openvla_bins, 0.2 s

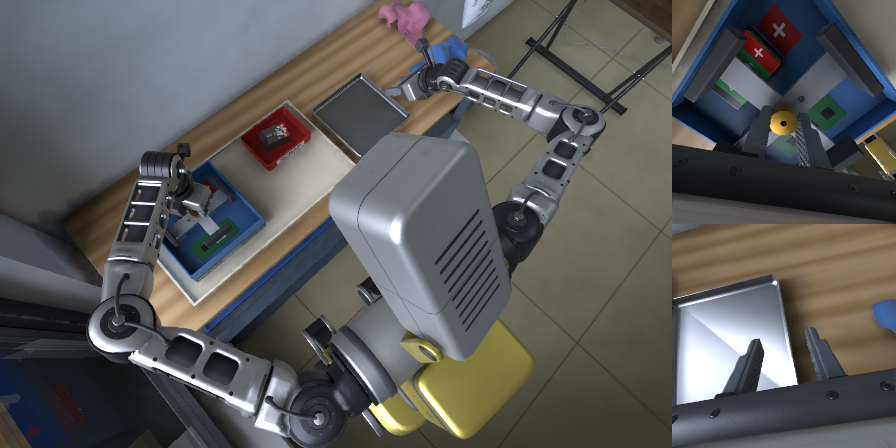R 172 -389 1052, -49 -20 85, 72 -64 26, 48. L -329 -34 878, -6 32 95, 96 28 -4, 27. Base. Camera 1746, 6 -33 -94

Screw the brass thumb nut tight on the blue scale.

128 128 128 128 128 128 111 128 128 128 124 156 209 0 128 128 128
